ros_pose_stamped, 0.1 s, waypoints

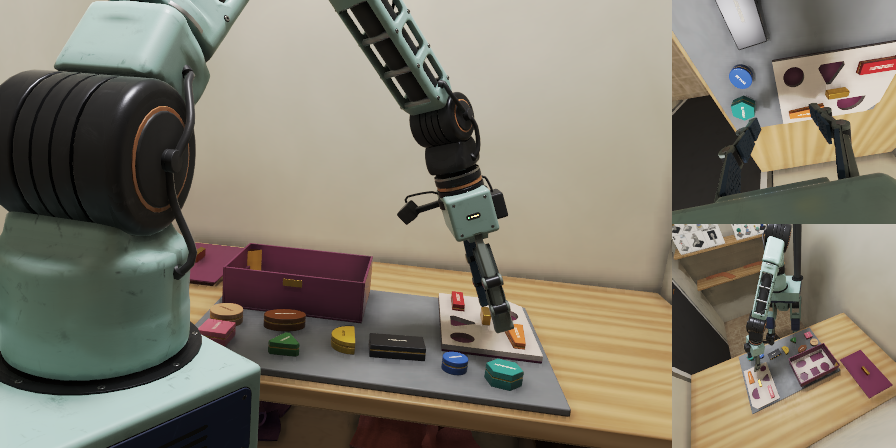R 604 -53 92, 24 -28 -93, 77 64 1, 86. Camera -179 -395 397, 75 62 -24, 65 -76 7
pose: {position: {x: 0.6045, y: -0.0534, z: 0.0916}, orientation: {x: 0.419, y: 0.888, z: -0.078, w: 0.174}}
gripper: {position: 0.0860}

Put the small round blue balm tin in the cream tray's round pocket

pose: {position: {x: 0.5446, y: -0.0427, z: 0.0873}, orientation: {x: 0.372, y: 0.911, z: -0.068, w: 0.163}}
